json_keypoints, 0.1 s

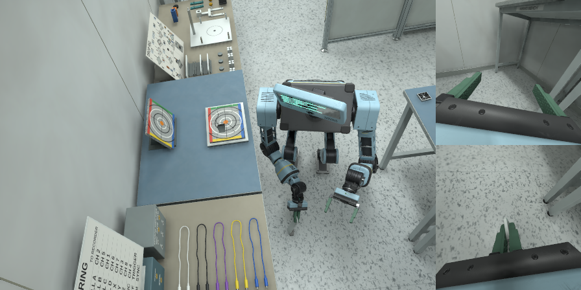R 547 -53 182, 67 0 -74, 28 -93 26, 5. L 673 135 598, 92 -34 -20, -36 -93 -7, 110. Base. Camera 1379 -83 2158, -55 -23 -80, -18 97 -15
{"right": {"points": [466.2, -52.5, 270.4, 543.4, -41.1, 178.3, 550.4, -64.7, 184.8]}, "left": {"points": [562.6, 175.8, 622.5, 649.2, 74.2, 593.8, 696.2, 195.1, 602.4]}, "base": [0.0, 0.0, 0.000]}

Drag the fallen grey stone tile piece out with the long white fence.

{"right": {"points": [460.5, -29.5, 271.6, 538.2, -19.7, 180.1, 543.8, -38.3, 185.1]}}
